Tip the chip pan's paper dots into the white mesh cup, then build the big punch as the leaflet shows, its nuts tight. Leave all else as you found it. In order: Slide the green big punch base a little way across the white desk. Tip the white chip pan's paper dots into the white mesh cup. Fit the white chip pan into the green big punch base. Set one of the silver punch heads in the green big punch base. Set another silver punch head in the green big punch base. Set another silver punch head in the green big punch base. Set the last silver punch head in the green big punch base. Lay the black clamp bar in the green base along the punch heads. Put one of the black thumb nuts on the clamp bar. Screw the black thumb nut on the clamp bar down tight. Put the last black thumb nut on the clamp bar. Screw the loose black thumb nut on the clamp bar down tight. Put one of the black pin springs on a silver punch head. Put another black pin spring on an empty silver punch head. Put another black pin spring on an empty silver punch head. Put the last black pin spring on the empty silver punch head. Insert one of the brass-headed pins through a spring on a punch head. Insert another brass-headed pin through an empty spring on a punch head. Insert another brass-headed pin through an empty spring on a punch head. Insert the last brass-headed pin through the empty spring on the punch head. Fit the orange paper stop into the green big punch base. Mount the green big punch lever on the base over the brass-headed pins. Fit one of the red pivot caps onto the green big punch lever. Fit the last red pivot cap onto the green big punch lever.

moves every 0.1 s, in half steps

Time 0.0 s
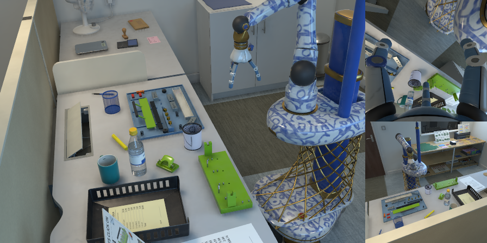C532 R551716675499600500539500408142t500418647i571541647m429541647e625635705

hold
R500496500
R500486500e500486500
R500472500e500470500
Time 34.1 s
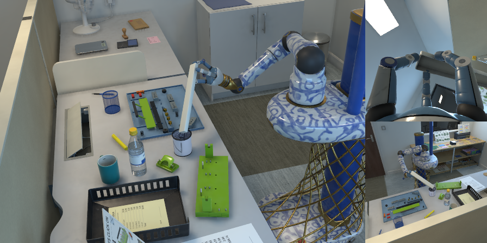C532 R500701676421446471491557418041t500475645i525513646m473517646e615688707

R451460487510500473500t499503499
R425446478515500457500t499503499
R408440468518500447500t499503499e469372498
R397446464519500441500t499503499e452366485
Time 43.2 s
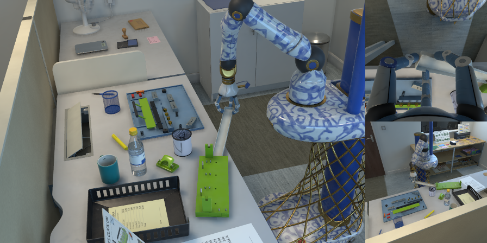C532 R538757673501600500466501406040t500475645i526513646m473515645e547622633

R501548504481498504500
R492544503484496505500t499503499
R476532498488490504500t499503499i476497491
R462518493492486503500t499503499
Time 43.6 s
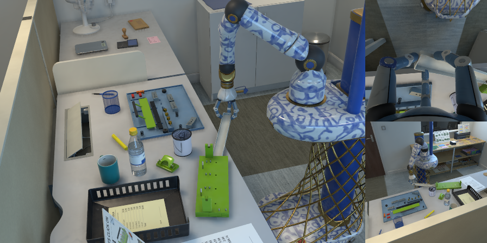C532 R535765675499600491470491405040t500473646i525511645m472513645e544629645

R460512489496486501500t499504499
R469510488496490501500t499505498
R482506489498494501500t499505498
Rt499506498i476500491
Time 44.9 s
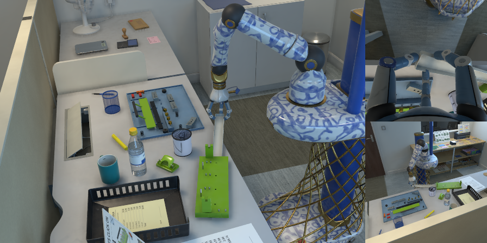C532 R527765675500600492478492403040t500474645i526511645m473515645e541632641

R482466496514494499500t499504499
R482466496514494499500t499503499
R482466496514492499500t499503499
R482466496513492498500t499503499
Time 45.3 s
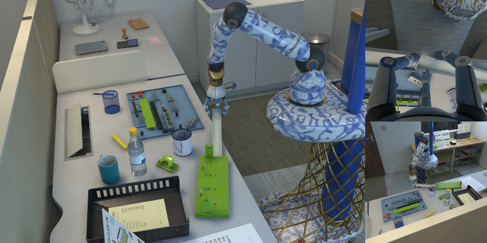C532 R523758674500600502483502401040t500475645i526512646m473515645e542628632

R482466496513494498500t499503499
R483470497512494499500t499503499
R486476498510494500500t499503499
R492484499t499503499
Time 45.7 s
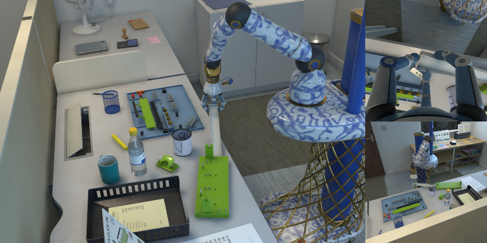C532 R520752674501600510488510401040t500475645i526512646m473515645e543626623

R496492498t499503499
R500498500502500499500t499503499
R500500500t499503499
Rt499502499
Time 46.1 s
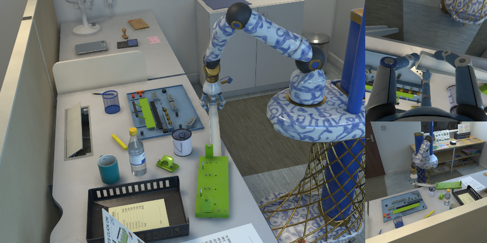C532 R519751674501599511488511401040t500475645i526512646m473516645e543626621

Rt499502499
Rt499503499
Rt499503499
Rt499503499
R499494498503500500500t499502499
R494484495506498501500t499502499m524496491
R490476490510496500500t499502499
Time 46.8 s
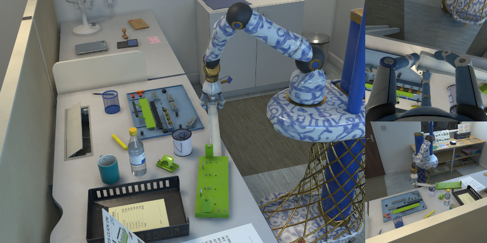C532 R519749673500599513489513401040t500475645i526512646m473516645e544625619

R487472489510494500500t499503499
R487476489510496500500t499503499
R491486491t499503499
R496496495
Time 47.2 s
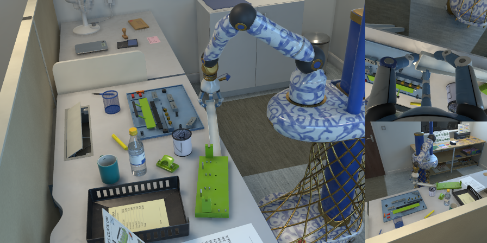C532 R517745671500598519492519402040t500475645i526512646m473516645e546624612

R499500496500498500500
R499498496
R499494496
R500492497e507494502
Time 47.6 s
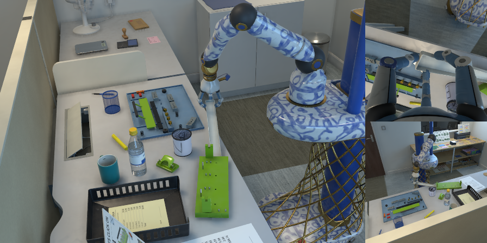C532 R516744671500598519492519402040t500475645i526512646m473516645e546623611

R500490500
R501492502t499502500
R500496500t499502500
Rt499502500
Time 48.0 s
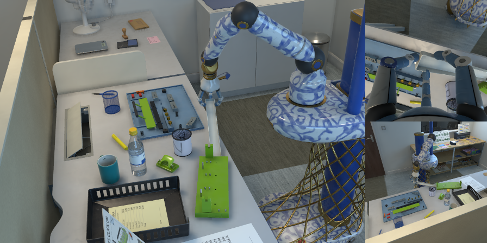C532 R516743671500598520492519402040t500475645i526512646m473516645e547622611

Rt499502499
Rt499502499
Rt499502499
hold
Rt499502500
Rt499502500
R501502502
R504510505497500500500t499502499
R506520508496502501500t499502499
R507530512494502502500t499502499
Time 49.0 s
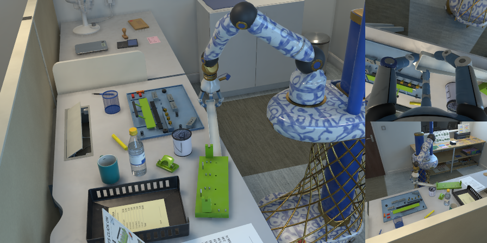C532 R517745671500598518492518402040t500475645i526513646m473516645e546623614

R507538517491502501500t499502499
R507544517490502500500t499502499
R507546517490502500500t499502499
R508546514490502500500
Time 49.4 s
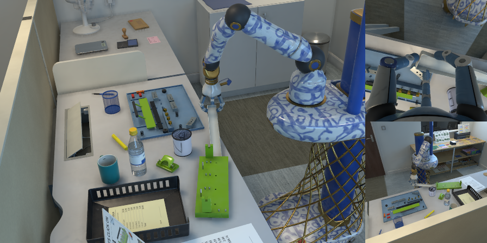C532 R519754675500599512491512401040t500475645i526513646m473516645e542628623

R507546512491504501500
R507544510491502501500t499502500
R506542508491502501500t499502500
R505536506493502500500
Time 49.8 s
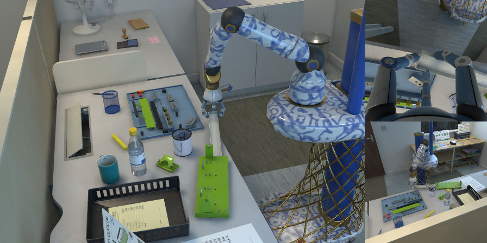C532 R520764677500600505489505401040t500475645i526512646m473516645e539634633

R504530505494502499500t499502499
R502524503496500501500t499502499
R501516502496500501500t499502499e500508527
R501510502496500501500t499502499e502504523
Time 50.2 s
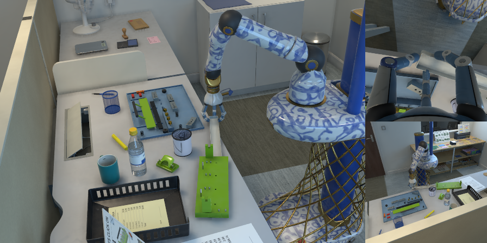C532 R520769677500600501488501401040t500475645i526513646m473516645e538637638

R500506500t499502499
R500504500t499502499
Rt499502499
Rt499502499
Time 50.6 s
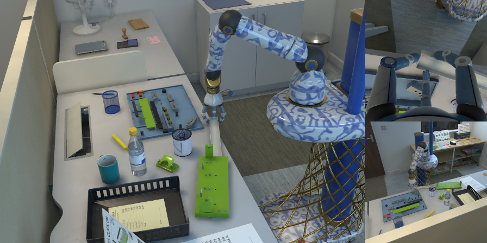C532 R520770677500600500488500401040t500475645i526513646m473516645e538638640

R500498500
hold
Rt500501500i480495493m519494494
Ri492499498m508499498
Rt500499500i500501500m500501500
Ri501501500m499501500
Rt500498500i501501500m499501500
Rt500497500i501501500m499501500
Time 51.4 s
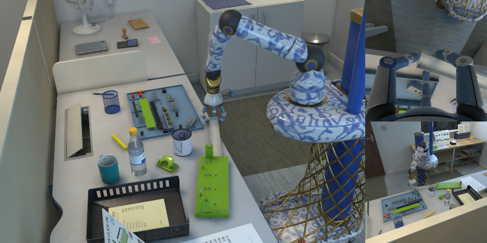C532 R520770677500600500488500401045t500474645i528513646m471517646e538638640

Rt500493500i504503500m496503500
Rt500491501i504505500m495503500
hold
Rt500495501m499500500
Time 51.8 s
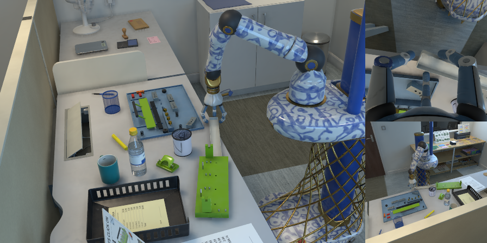C532 R520770677500600500488500401058t500464646i532518646m466520646e538638640

Rm501499500
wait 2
R500500493500492500500
R499500488500484500500
R499502488500484500500
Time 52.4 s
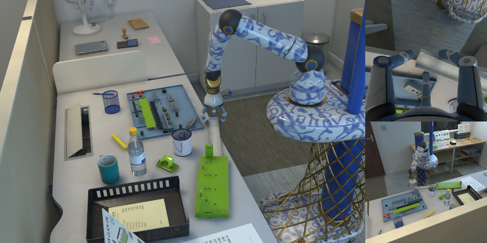C532 R520770677500600500492500400058t500463646i533518646m467519646e538637639

R499504491500488500500
R499504496500492500500
hold
hold
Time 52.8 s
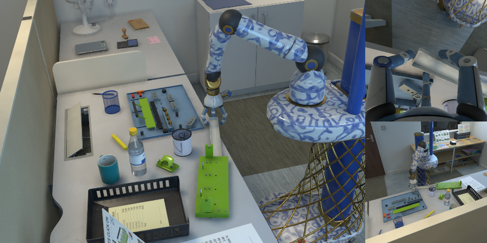C532 R520771675500600500500500400058t500463646i533518646m467519646e538637639

hold
Rt500504500i496498500m504498500
hold
Rt500504500i496498500
Rt500504500i496498500m503498500
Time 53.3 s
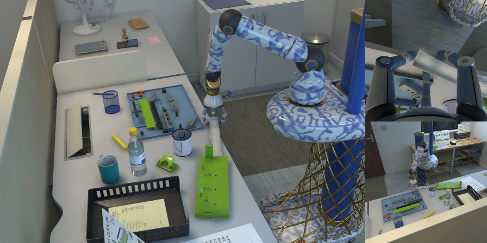C532 R520771675500600500500500400050t500467646i529516646m471517646e538637639

Rt500504500i496498500m503498500
Rt500499500i499500500m499500500
Rt500505499i493496498m507496498
Rt500512496i485492494m515492495
Rt500517494i480488491m521489491
hold
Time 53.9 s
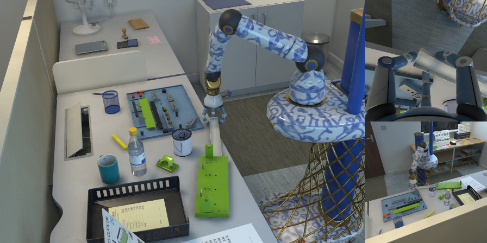C532 R520771675500600500500500400044t500471646i526515646m473515646e538637639

Rt500514495
hold
Ri480490492
R500496500m519490493
R498492501503500500500
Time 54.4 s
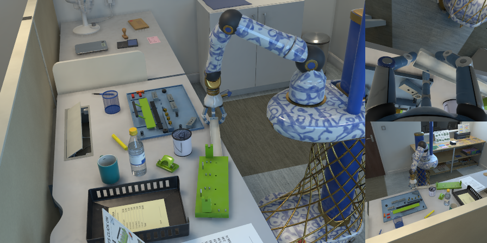C532 R520771675500600500500500400044t500471646i526515646m473515646e538637639

R497486502504500499500
R497480502506500498500
R497472502509498499500
R496464501512498499500
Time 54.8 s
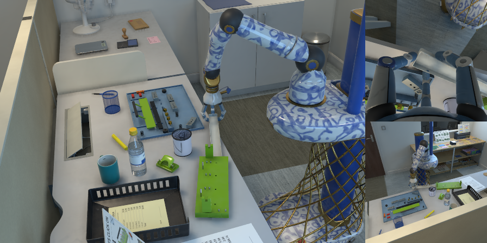C532 R519766676501600506501506400044t500471646i526515646m473515646e539635635

R494460499513498498500
R493456498516498498500
R494452495517498500500
R494450492517498500500
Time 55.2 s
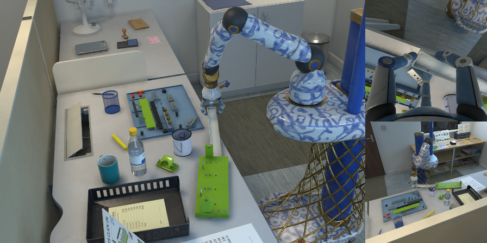C532 R518757676501599516502516401044t500471646i526515646m473515646e541630623

R493450490517496500500
R492452489517496500500
R495456489516498498500
R494466492513498501500
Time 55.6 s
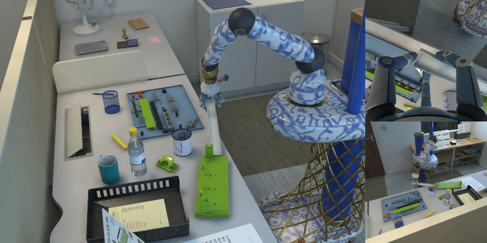C532 R517747674500596528504528404044t500471646i526515646m473515646e544627609

R496480495507498500500
R499490498m520490491
hold
R500500500
hold
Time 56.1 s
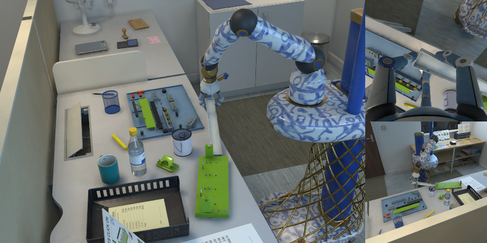C532 R516744673500595531505531405044t500471646i526515646m473515646e545626605

hold
R500504497
R502508493
R501508492500502503500
R500506490
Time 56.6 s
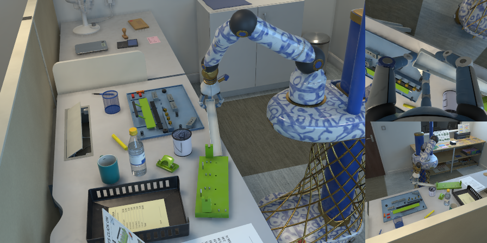C532 R516746672500595531504531405044t500471646i526515646m473515646e545627605

R500502490
R500500490i479491491
R501496494
R499492498e505492504
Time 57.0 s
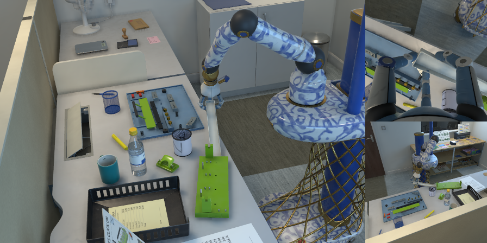C532 R516746670499595531504531405044t500471646i526515646m473515646e546627604

R500490500
R500490500
Rm521491491
hold
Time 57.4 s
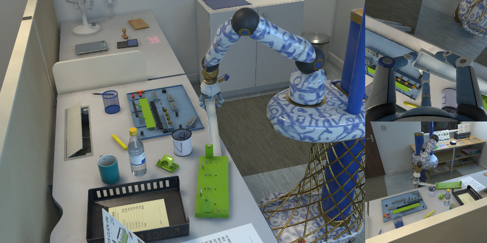C532 R516744670499595531504531405044t500471645i526515646m473516646e547625604

hold
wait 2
R498504501497500500500
R497508502494500499500
R498516504492500499500
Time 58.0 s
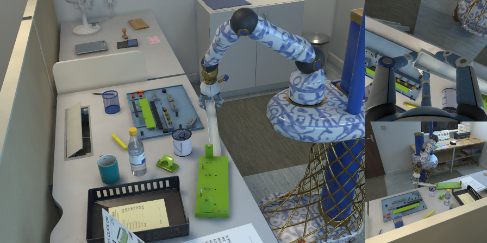C532 R516746670500596529504529404044t500472645i526515646m473516646e546626605

R498524504488498501500
R499534508486500501500
R497542510482500499500
R499548508480500500500
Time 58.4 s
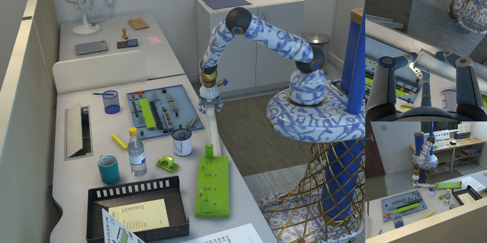C532 R515754672500598518504518402044t500472645i526515646m473516646e542628615

R502548506478502501500
R507544502480502500500
R509540499483504500500
R514530495487506502500
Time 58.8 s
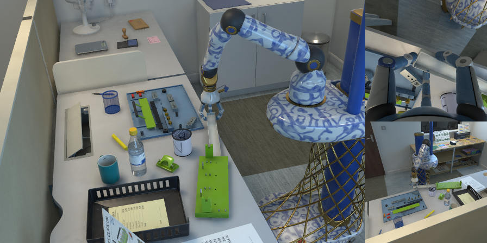C532 R517763671501600506502506400043t500472645i526515646m473516646e539633628

R517520493491506501500
R517514490493506500500
R516512491494506499500
R514510492497506500500
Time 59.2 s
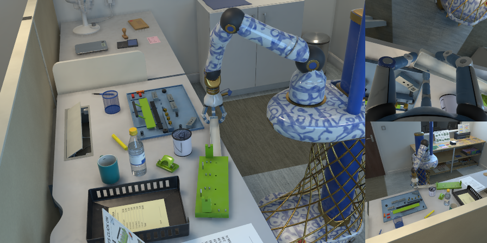C532 R520766670501600501498501400043t500472645i526515646m473516646e539634632

R514506495497506500500
R508502497t500512496i478492491m521492491
hold
hold
R502504493
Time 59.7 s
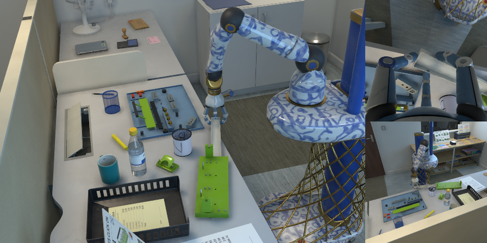C532 R522767669501600500495500400043t500472645i526515646m473516646e539634633

R505508486498502501500
R508510474497504500500e503498508
R508512464496506501500e501496502
R503508443e500494480
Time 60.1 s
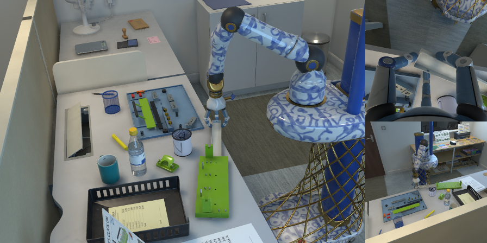C532 R523769664500600499493499400043t500472645i526515646m473516646e539633634

R498504422e501492460
R492500411e503492446
R492500407e502492439
R492500407e504494435
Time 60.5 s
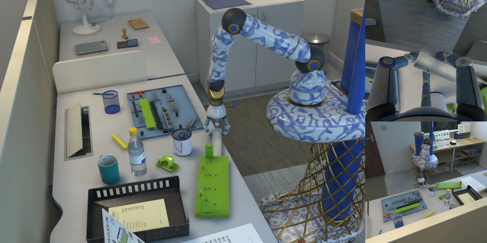C532 R522770646500600498492498400043t500472645i526515646m473516646e540632623

R493500406e506496434
R493500409e509498431
R493500409e511500427
R493500409e515504425
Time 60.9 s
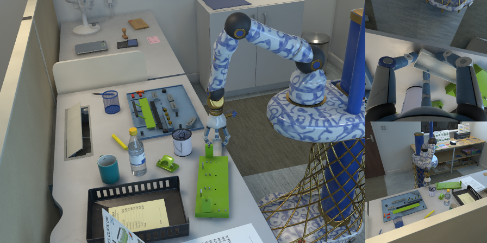C532 R520770626500600498492498400043t500472645i526515646m473516646e542631608

R493500409e519504427
R493500423e520504439
R494500445e516504454
R498500470e510502476
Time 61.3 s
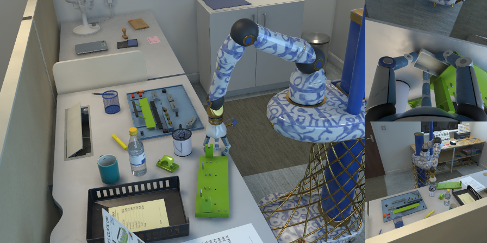C532 R519770610500600498492498400043t500472645i526515646m473516646e545632595

Re501500494
hold
Rt500510497i478492491m522492491
Rt500508498i483494494m517494494
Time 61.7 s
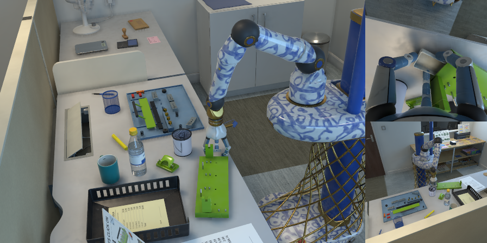C532 R519770609500600498492498400044t500472646i526516646m473516646e545632594

Rt500503499i494498498m506498498
Rt500499500i501500500m499500500
Ri501500500m499500500
Rt500498500i501501500m499501500
Rt500498500i501501500m499501500
Rt500497500i502502500m498502500
hold
Rt500497500
Rt500497500i501500500m500499500
Ri501500500m500499500
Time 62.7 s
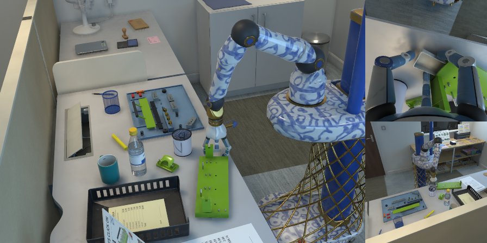C532 R519770609500600498492498400054t500465646i531518646m469518646e545632594

Rt500498500
hold
Ri501500500
hold
R500500503
R500500517
R503500535
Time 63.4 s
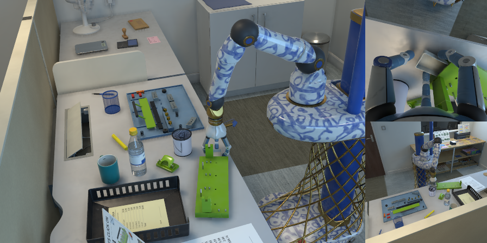C532 R519770611500600498492498400056t500464646i531518646m469518646e545632595

R505498551
R506498560t500501500i498499500m501499500
R507502554488500501500t500507500i493496500m506496500
R507504547478502501500t500504500i496498500m503498500
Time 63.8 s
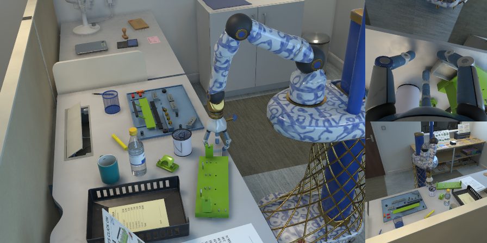C532 R520770622500600493492493401048t500468646i528516646m472516646e542631607

R509502543471500501500t500504500i496498500m503498500e488496633
R508502531470500502500t500504500i496498500m503498500e495502622
R505500516478500504500t500503501e501506579
R502502499487500502500t500502501i496498500m503499500
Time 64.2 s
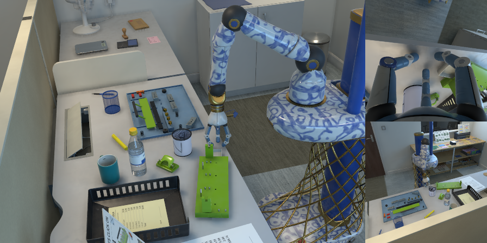C532 R521770628498597476492476403038t500474645i524514646m475514646e540631630

R501502487t500502501i496498500m503499500
R498504484t500503501i496498500m503499501
R500502483t500503501i496498500m503498501
R500502483t500503501i496498500m504498500
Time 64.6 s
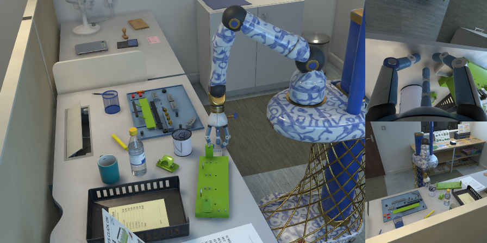C532 R521770625498597474492474404030t500479646i520512646m478513647e540631630

R499502481t500503501i496498500m505497500
R499502481t500504501i496497500m505497500
R498502477t500504500i496497500m504497500
R498502474t500505500i496497500m505497500
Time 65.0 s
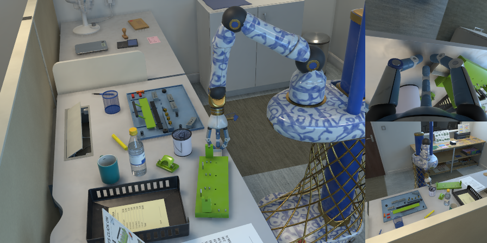C532 R521771620498597474492474404018t500484646i515508647m483509647e540631628

R498500470t500505500i496498500m505497500
R497500465t500504500i496498500m505497500
R497500458t500504500i496498500m505497500
R497500452t500504500i496498500m505497500
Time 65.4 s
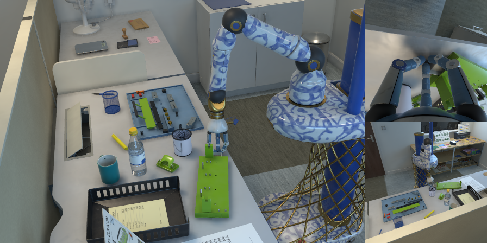C532 R520771612498597474492474404007t500490646i511506647m489506647e540631624

R496500454t500504500i496497500m505498500
R496498461t500504500i496497500m505497499
R497498472t500504500i495497500m505497499
R498500477t500504498i495500498m505500498
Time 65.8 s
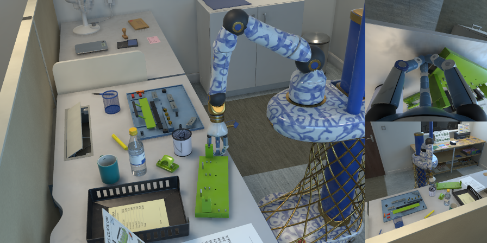C532 R520770607498597474492474404002t500490648i509500647m492500647e540631619

Rt500516491i481495489m519494489
R499502486t500528482i469488475m531488475
R499502488t500535473i462484462m538484462
Ri463484463
Rt500535474
